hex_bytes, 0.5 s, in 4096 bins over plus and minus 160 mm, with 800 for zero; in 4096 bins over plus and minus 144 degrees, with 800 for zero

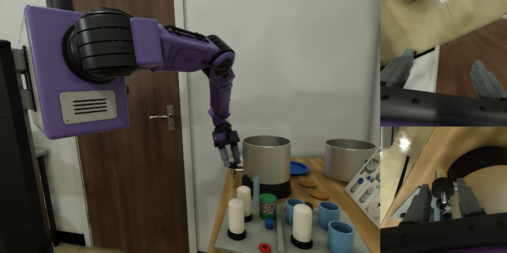R 151 300 824, 18 93 -31, 86 0 51, 43. L -344 86 1055, 0 100 0, -63 0 77, 94. Base. Camera 398, -1 17 98, 100 6 0

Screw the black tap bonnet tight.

7FB7EA8026FC7FE5608A3800800800800800800000800800800
